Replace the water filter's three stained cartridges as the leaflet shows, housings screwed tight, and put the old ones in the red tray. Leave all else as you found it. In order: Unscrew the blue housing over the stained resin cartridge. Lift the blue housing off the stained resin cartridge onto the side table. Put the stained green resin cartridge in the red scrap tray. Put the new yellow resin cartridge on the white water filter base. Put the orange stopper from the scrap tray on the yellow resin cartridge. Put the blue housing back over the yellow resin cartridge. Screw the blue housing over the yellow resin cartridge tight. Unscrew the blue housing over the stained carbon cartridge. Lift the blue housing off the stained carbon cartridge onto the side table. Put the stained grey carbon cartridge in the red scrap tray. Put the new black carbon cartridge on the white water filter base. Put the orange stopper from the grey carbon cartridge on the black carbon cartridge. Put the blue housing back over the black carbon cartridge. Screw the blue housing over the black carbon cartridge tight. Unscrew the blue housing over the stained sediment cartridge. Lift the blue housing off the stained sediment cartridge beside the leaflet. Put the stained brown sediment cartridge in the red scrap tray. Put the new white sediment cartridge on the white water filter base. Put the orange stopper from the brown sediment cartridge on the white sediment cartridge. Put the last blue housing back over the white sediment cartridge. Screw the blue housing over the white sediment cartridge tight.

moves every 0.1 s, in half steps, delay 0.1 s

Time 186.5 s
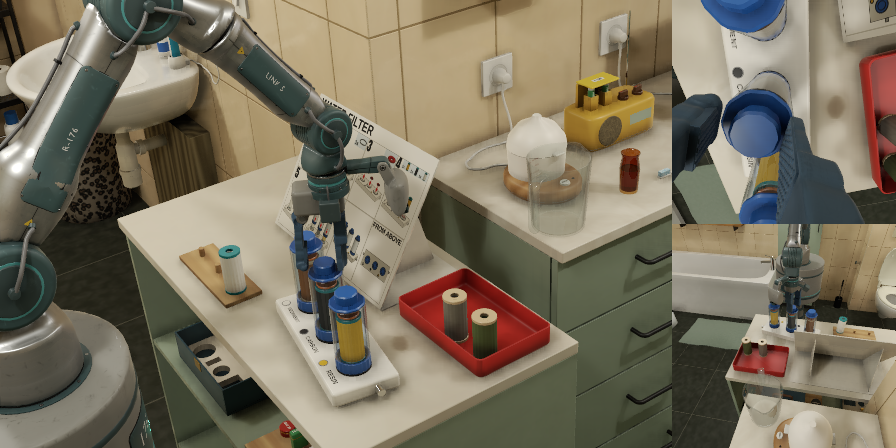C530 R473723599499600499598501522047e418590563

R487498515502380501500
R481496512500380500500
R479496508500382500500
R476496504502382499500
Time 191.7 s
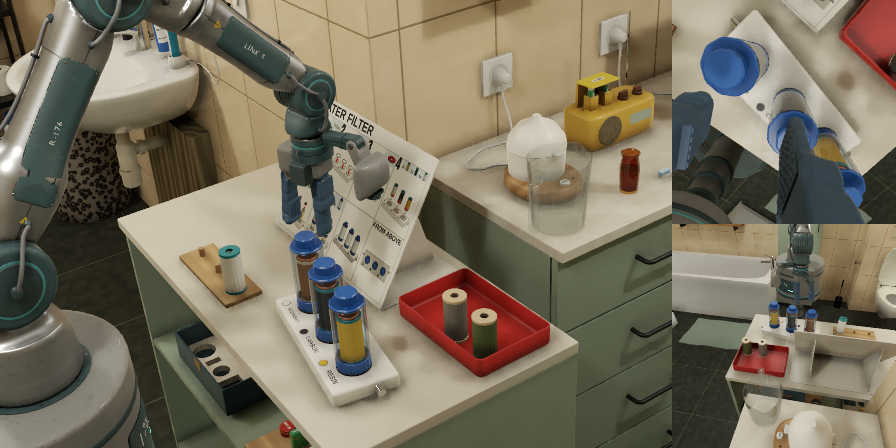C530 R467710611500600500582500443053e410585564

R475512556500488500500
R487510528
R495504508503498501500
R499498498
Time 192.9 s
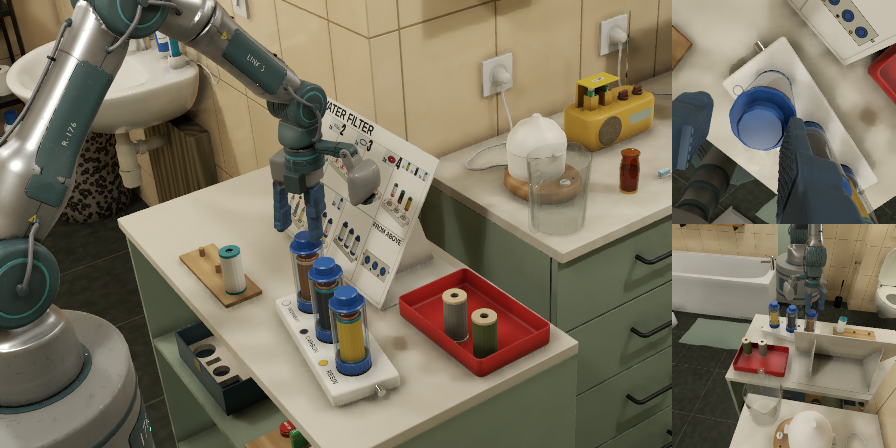C530 R463721619500600500585500448053e413591571

R494512501500500500460
R494506501500500500460
R494504501500500500460
hold
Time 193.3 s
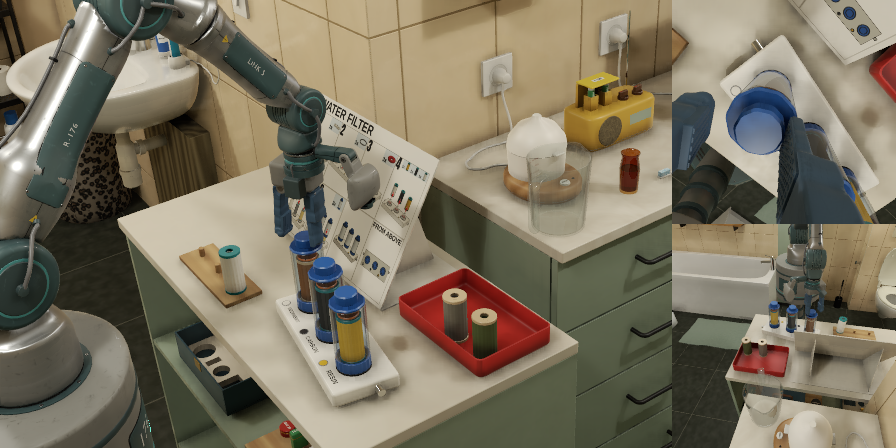C530 R463723619501600500585499448037e413592572

R494500501501500502463
hold
hold
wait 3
R497500507501464502500
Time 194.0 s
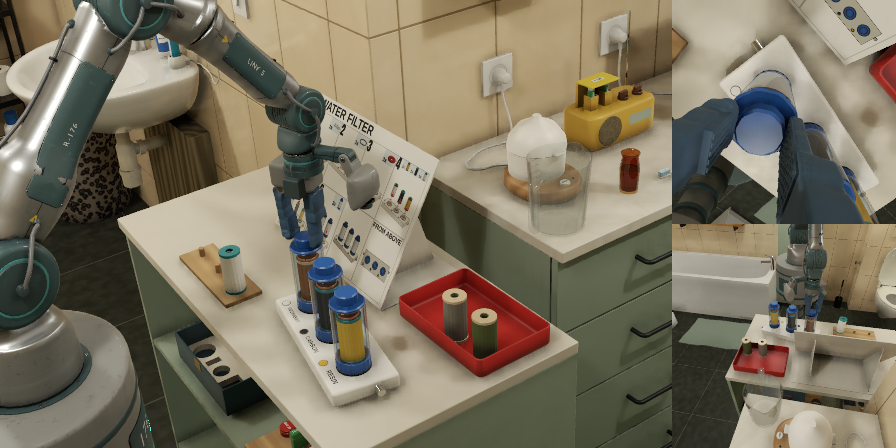C530 R463723619501600500585499448036e413592572

R497500511501426502500
R497500517501396502500
R493500519501384502500
R490500519500378502500
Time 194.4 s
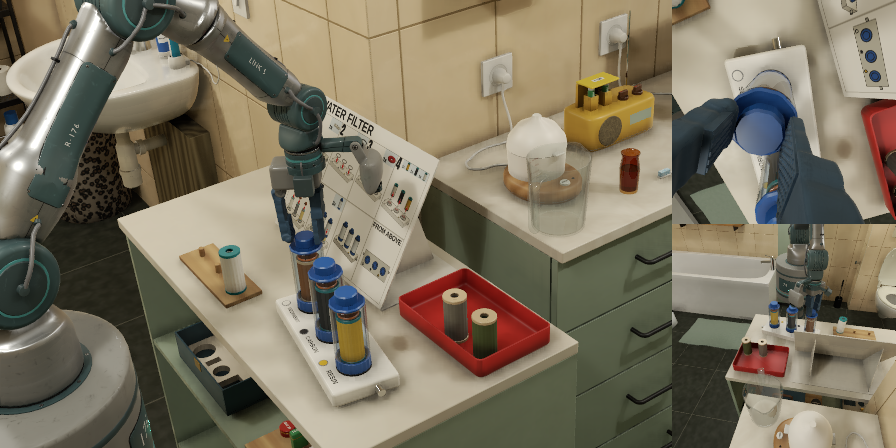C530 R464723622501600500600499510036e413593574

R486500519500376502500
R484500516501376503500
R482500515501376503500
R480498509500378503500
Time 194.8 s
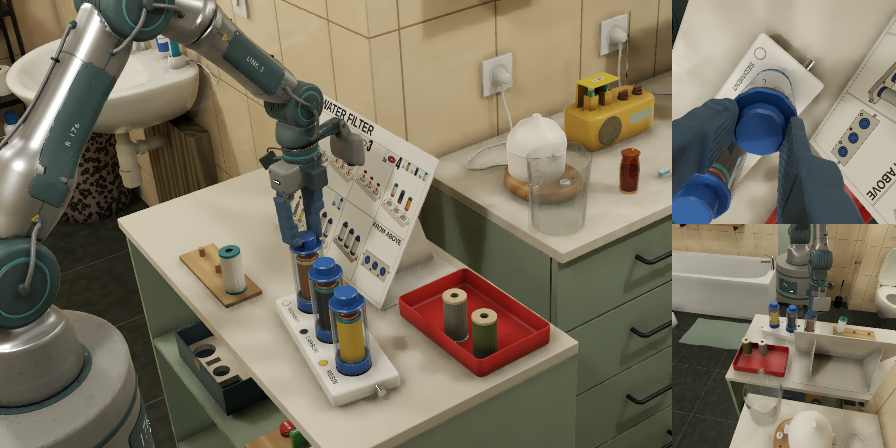C530 R462722625501600500556499583036e412593575

R477498506499378503500
R477500501499376503500
R477500498498376502500
R480500493498376502500
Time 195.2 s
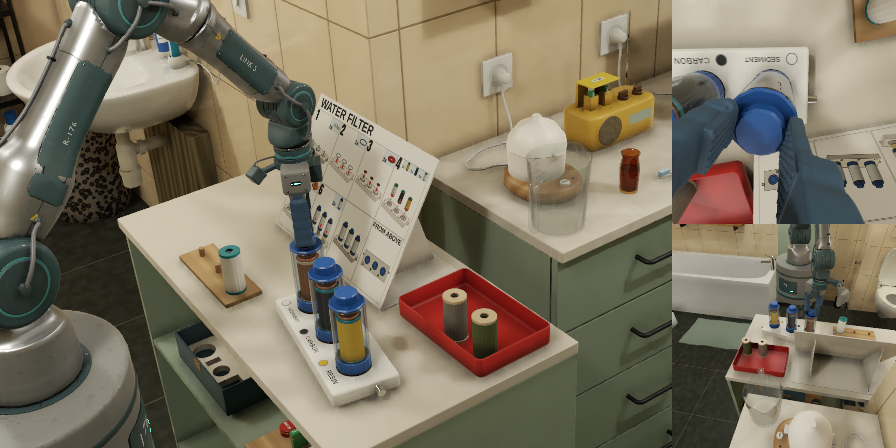C530 R458722626500600500474500596036e410592575

R484500489498376499500
R487500486498376499500
R489502482500376500500
R491500482498376501500
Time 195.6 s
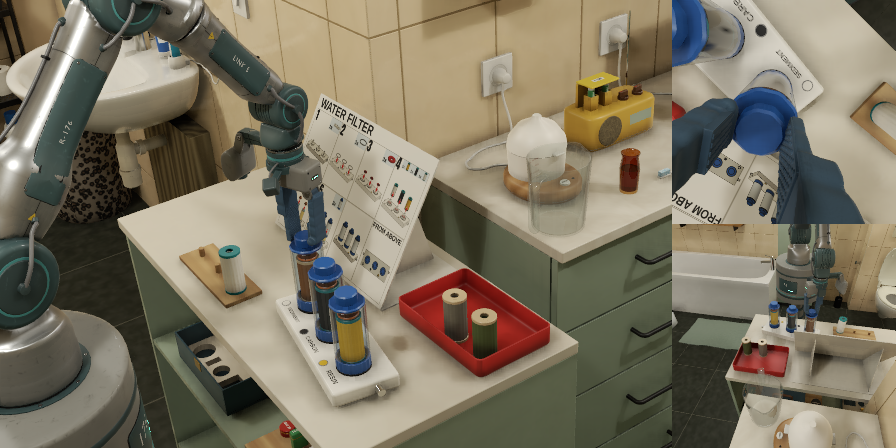C530 R455722623500600500409500542036e409590574

R496500482497376499500
R500500482500376498500
R504500482500376500500
R508500483500376500500
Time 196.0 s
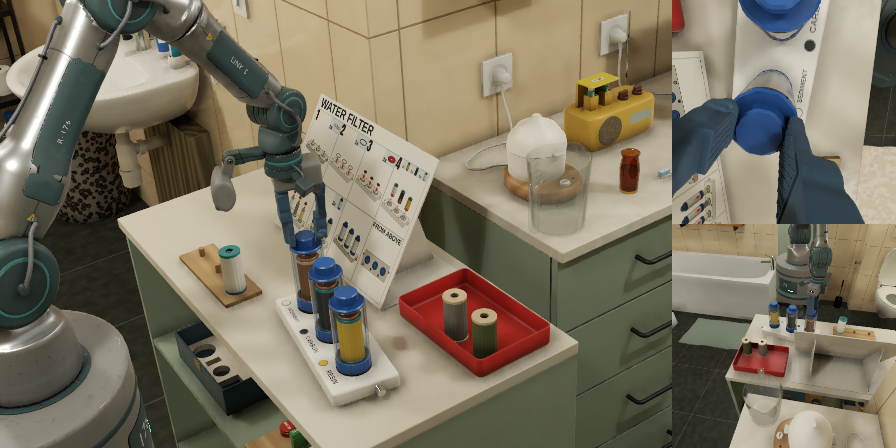C530 R455722619500600500409500458036e409589572

R510500487499374497500
R513500490500374497500
R515498493500376497500
R516498496501376497500
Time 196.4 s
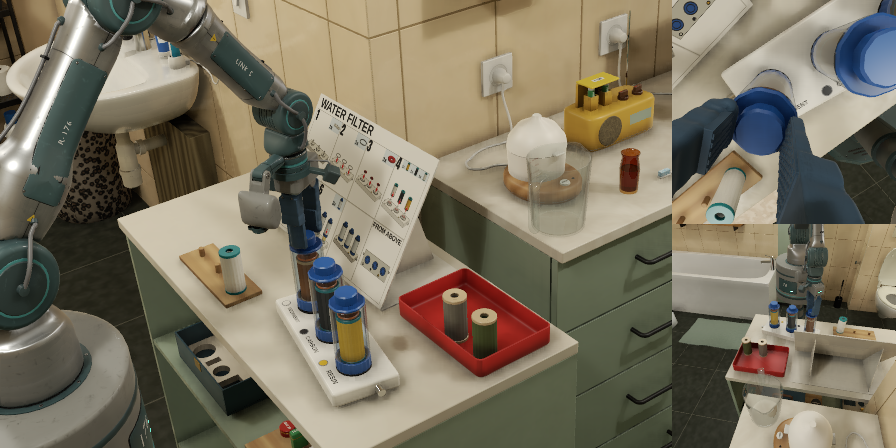C530 R458722617499600500474500403036e410589571

R515498500501380498500
R512500503500398498500
R510500504500422498500
R503500503501454498500
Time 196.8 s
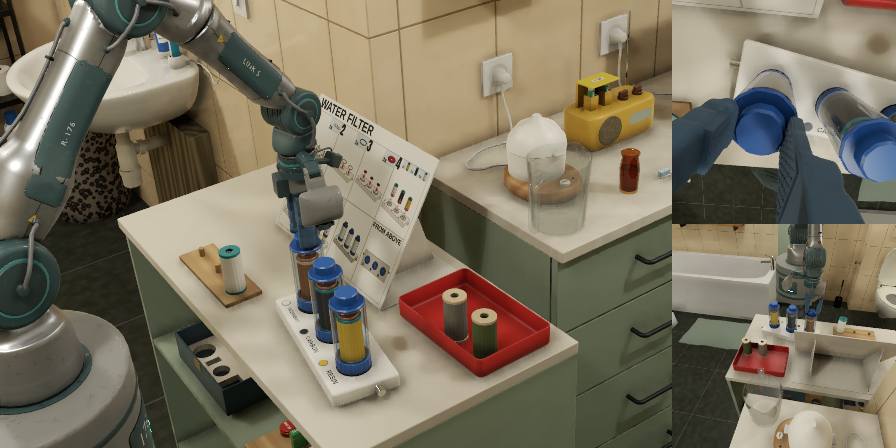C530 R461722617500600500544500410036e412590571

hold
hold
hold
R497500501500500500515
R497500501500500500512
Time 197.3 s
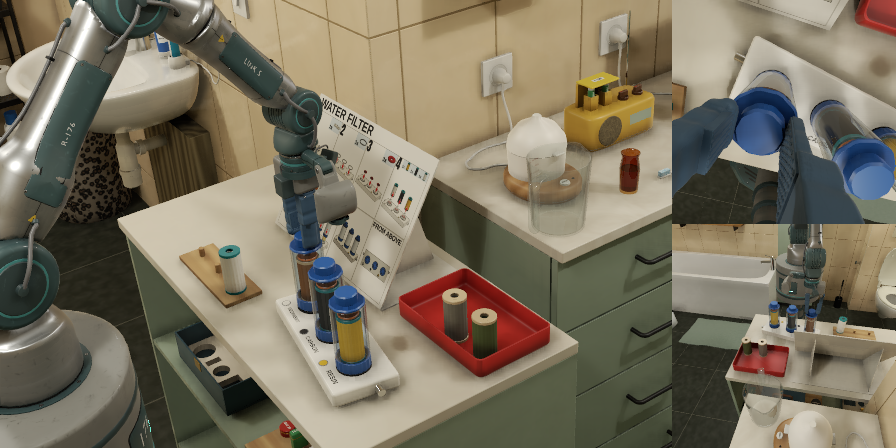C530 R462722617500600500551500414036e412590571

hold
hold
R495498497500518500500
R491500492502554501500
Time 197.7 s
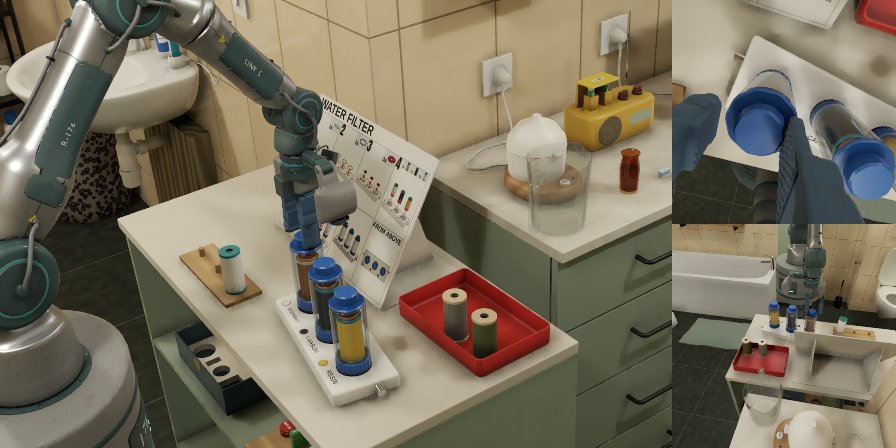C530 R462722617500600500550500413048e412591571

R485500490502590501500
R478498491500612500500
R476496497500620500500
R476496504500624500500
